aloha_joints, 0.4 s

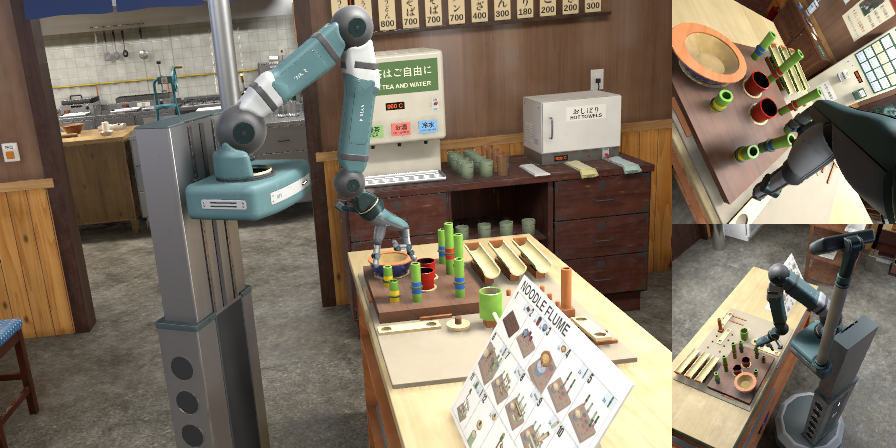R joints -36 48 144 -47 -15, 335 210 157, 8 -14 -99, 66 75 -5, 67, tips 15 -10 123, 15 100 125, 6 43 74. Torso joints 861. Base. Camera 880 -1406 736, -38 88 -27, 92 37 -8
[-0.634, 0.833, 2.511, -0.813, -0.262, 0.69, 0.015, -0.010, 0.123, 0.015, 0.100, 0.125, 0.006, 0.043, 0.074, 0.861, 0.000, 0.000, 0.000]

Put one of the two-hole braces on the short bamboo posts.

[-0.466, 0.808, 2.429, -0.707, -0.264, 0.51, 0.016, 0.005, 0.122, 0.015, 0.091, 0.126, 0.006, 0.043, 0.075, 0.861, 0.000, 0.000, 0.000]
